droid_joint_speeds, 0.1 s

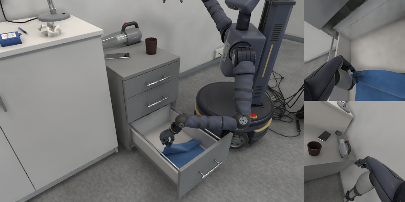R joints 141 44 -87 86 -81 104 -136, 470 -230 873, 0 0 -100, 100 0 0, 96, tips 15 -12 123, 21 106 124, 4 106 125, -13 107 122, -28 104 102. L joints -4 36 2 93 40 -61 -20, 448 410 169, -13 13 -98, -94 29 16, 0, tips 16 -39 122, 17 -57 124, 7 -45 63, -10 -43 56, -22 -42 51. Torso joints 169. Camera 415 1347 1140, 11 -82 -57, -99 -12 -2

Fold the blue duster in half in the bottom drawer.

[0.00, 0.00, 0.00, 0.00, 0.00, 0.00, 0.00, 0.00, 0.000, 0.000, 0.000, 0.000, 0.000, 0.000, 0.000, 0.000, 0.000, 0.000, 0.000, 0.000, 0.000, 0.000, 0.000, -0.03, 0.12, 0.04, -0.14, 0.05, -0.01, -0.07, 1.00, 0.000, 0.000, 0.000, 0.000, 0.000, 0.000, 0.000, 0.000, 0.000, 0.000, 0.000, 0.000, 0.000, 0.000, 0.000, 0.000]
